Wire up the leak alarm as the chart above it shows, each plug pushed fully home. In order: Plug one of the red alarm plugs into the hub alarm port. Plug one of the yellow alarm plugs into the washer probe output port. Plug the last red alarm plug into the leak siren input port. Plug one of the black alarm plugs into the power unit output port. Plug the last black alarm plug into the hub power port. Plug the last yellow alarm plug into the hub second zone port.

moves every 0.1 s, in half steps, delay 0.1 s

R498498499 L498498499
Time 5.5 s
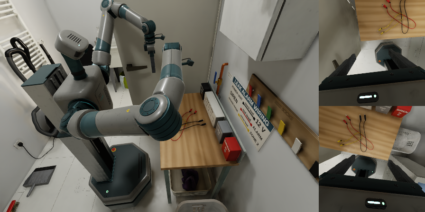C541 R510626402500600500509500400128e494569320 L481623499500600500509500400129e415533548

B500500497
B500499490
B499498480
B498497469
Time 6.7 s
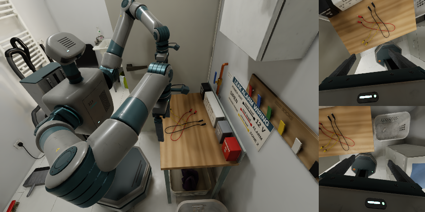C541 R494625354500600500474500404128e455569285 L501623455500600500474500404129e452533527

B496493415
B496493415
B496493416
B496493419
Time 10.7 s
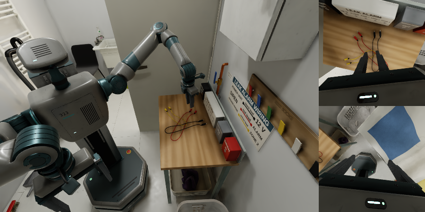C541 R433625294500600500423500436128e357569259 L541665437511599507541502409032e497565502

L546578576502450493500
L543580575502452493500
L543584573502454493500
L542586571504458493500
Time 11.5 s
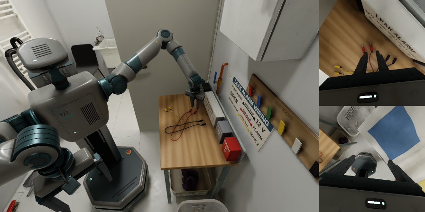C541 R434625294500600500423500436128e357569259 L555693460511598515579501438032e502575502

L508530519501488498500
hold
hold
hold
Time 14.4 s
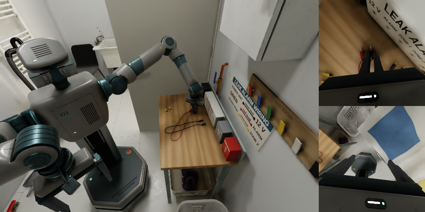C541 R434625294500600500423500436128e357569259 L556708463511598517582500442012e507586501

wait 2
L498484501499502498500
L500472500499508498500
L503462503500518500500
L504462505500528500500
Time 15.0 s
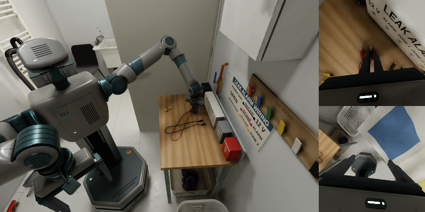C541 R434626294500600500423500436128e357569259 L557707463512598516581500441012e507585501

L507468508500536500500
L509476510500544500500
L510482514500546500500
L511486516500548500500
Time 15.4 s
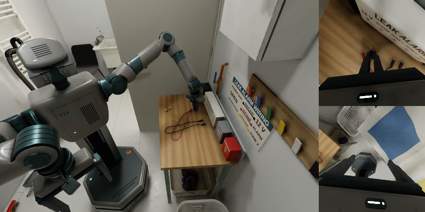C541 R433625294500600500423500436128e357569259 L558702464515598514569500428012e505579502

L514486519500548500500
L516486520500550500500
L519490521500550500500
L521490521499550498500
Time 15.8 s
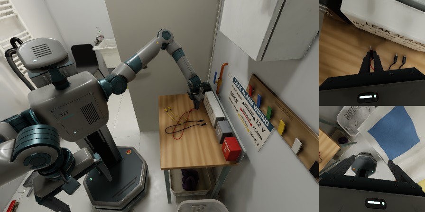C541 R434625294500600500423500436128e357569259 L560700466518598509546500411012e502575502

L524492518499548498500
L525494513499548498500
L526496509502542499500
L525498505502536499500
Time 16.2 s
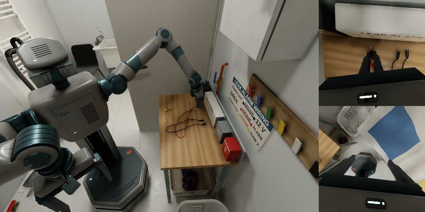C541 R434625294500600500423500436128e357569259 L564699469520598504520500402012e500574504

L526496503502524499500
L523496501499516498500
L517496501
hold
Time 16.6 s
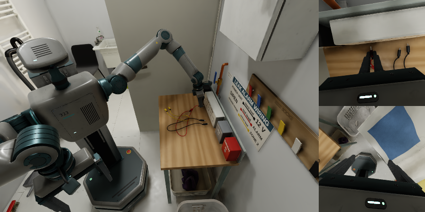C541 R434626294500600500423500436128e357569259 L569699470520598501503500400012e501576504

hold
hold
hold
L502496499
L504496501
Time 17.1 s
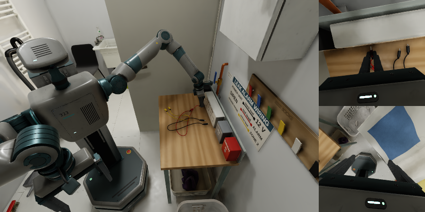C541 R434626294500600500423500436128e357569259 L570699470521598500502500400012e501577504

L508496500
L508498500
L508498500
L508498500
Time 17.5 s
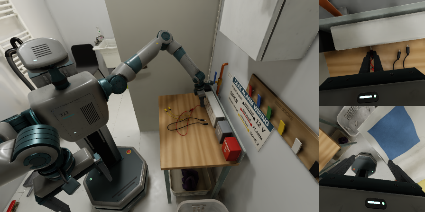C541 R434625294500600500423500436128e357569259 L572699470521598500502500400012e501578504

L508496500
L506496500
L504496501
hold
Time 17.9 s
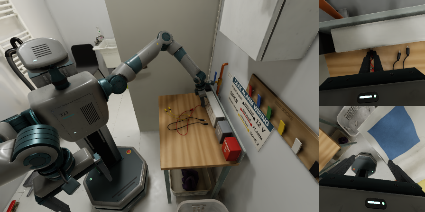C541 R433625294500600500423500436128e357569259 L573699470521598500502500400012e502579504

hold
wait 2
L504496501
L509496502
L513496500
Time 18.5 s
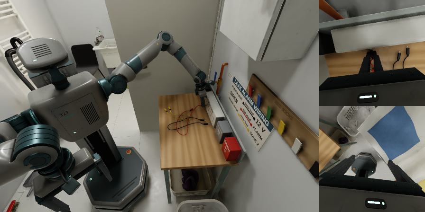C541 R433625294500600500423500436128e357569259 L573699470520598500502500400012e502579504

L515496500
L513496500
L515496500
L515496500
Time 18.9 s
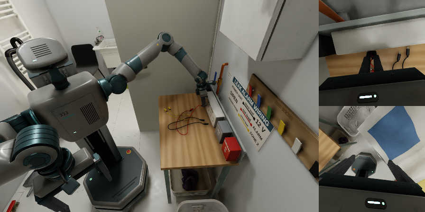C541 R433625294500600500423500436128e357569259 L574699470520598501502500400012e503581504

L515496502
hold
hold
hold
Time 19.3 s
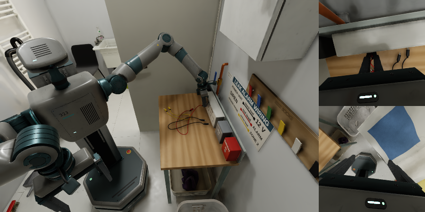C541 R433625294500600500423500436128e357569259 L575699470520598500502500400012e503581504

L509496502
L511496501
L513498500
hold
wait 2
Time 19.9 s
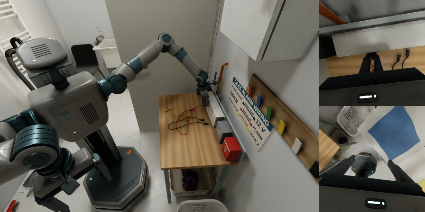C541 R433625294500600500423500436128e357569259 L575699470519598501502500400012e503582504

L509498502
L506498500
L502498501
L500498500
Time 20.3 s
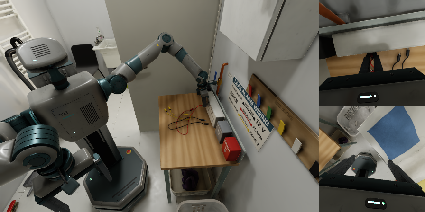C541 R433625294500600500423500436128e357569259 L575699470519598501502500400012e503582504

L498498501
hold
hold
L498496499
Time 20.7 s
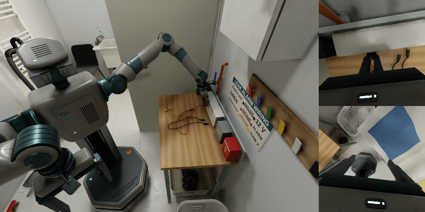C541 R434625294500600500423500436128e357569259 L575699470521598501502500400012e503581504

hold
hold
L498496499500500500520
hold
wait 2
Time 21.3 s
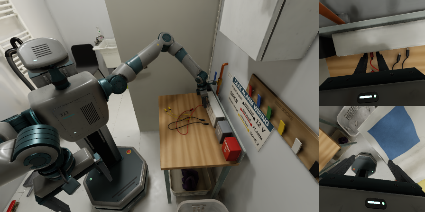C541 R434625294500600500423500436128e357569259 L575699470521598501502500400032e503581504

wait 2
L492482500500502500500
L484466501500506500500
L471448500502516499500
L458442500504528501500
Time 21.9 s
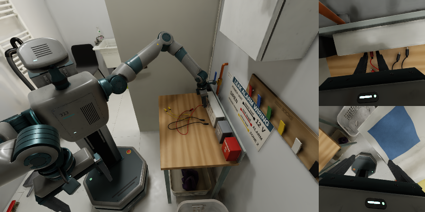C541 R434626294500600500423500436128e357569259 L575697470520598500501500400032e502579504

L454448501509538502500
L454460501511542503500
L458472500512544505500
L462480499512546507500
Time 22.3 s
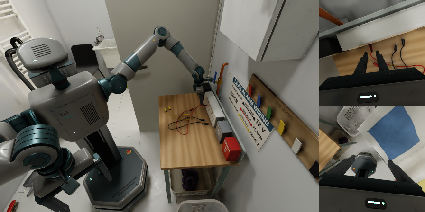C541 R433625294500600500423500436128e357569259 L568689470520598501483504402032e497571506

L465482500512546507500
L466484500512546507500
L466486500512546507500
L468488499512546507500
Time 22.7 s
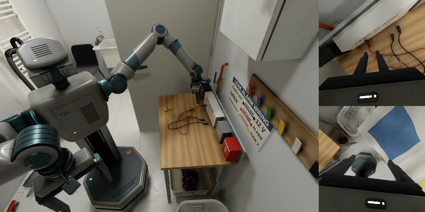C541 R434626294500600500423500436128e357569259 L563686470517598503458510410032e494568506

L470490498512546507500
L470490498512546507500
L469492501511546507500
L469494501511546507500
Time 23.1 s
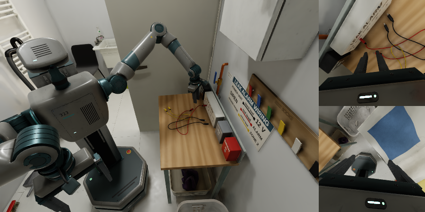C541 R434625294500600500423500436128e357569259 L558685470515599506435514425032e493566506

L467494502509546508500
L467496502509546508500
L465496502509546508500
L465498502509546508500
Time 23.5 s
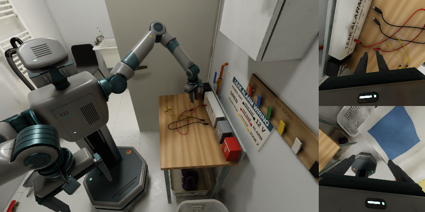C541 R434625294500600500423500436128e357569259 L553684470512599507418514445032e492565507

L465498500509546508500
L463498501507546508500
L463498501507546508500
L461498503507546508500
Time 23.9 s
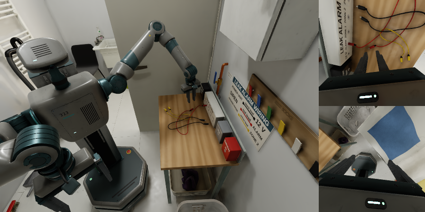C541 R434625294500600500423500436128e357569259 L548684470510599509406512469032e490564507

L461498503507546510500
L461498503505546511500
L463498503505546511500
L463500503505546509500
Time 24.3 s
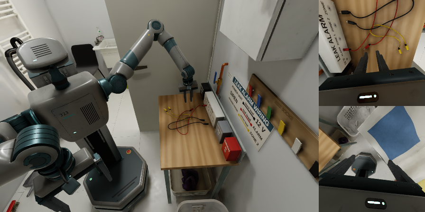C541 R433625294500600500423500436128e357569259 L542684470507599511400508496032e489562507

L463500501505546509500
L463500503503546510500
L463500503503546511500
L463500503503546511500
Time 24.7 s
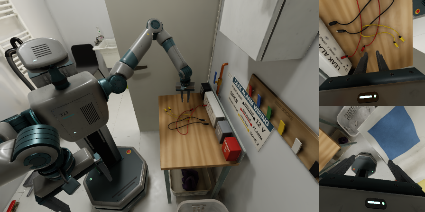C541 R434625294500600500423500436128e357569259 L536684471505599512403502522032e487561508

L463500503503546510500
L463500503503546510500
L464498505503546510500
L464500505503546511500
